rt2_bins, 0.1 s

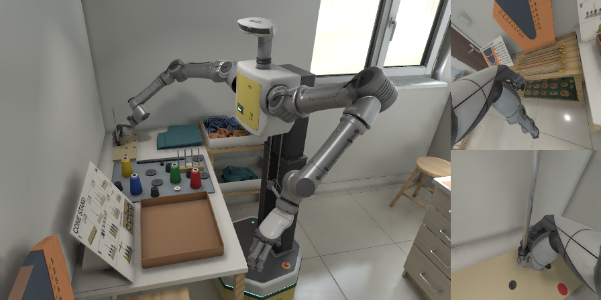R 647 -626 40, 38 27 -88, 58 -81 0, 23, tips 15 29 134, 26 69 135, 7 68 136, -11 43 71. L 378 618 214, 0 0 -100, -92 -40 0, 104, tips 9 10 133, 25 -112 135, 6 -113 135, -11 -113 131. Base. Camera 784 1188 948, -37 -79 -49, -91 42 2

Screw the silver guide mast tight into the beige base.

0 127 129 127 128 128 124 201 128 128 128 128 127 128 128 131 127 128 128 128 128 128 128 128 128 128 0 128 128 128 128 128 128 128 128 128 128 128 128 128 128 128
